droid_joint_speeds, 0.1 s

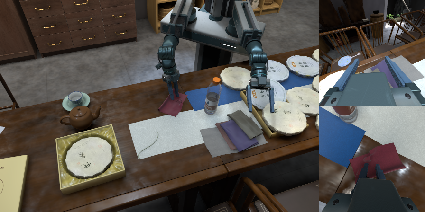R joints -14 71 71 14 -79 -54, 607 23 35, 12 27 -95, 91 -41 0, 22. L joints 24 3 19 0 -26 0, 630 433 158, 82 37 -44, 41 -91 0, 80. Torso joints 533. Camera 1500 399 982, -61 -32 -73, -46 89 0

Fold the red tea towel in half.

[0.00, 0.000, 0.000, 0.00, 0.00, 0.00, 0.73, 0.00, 0.000, 0.000, 0.00, 0.00, 0.00, 0.00, 0.000]
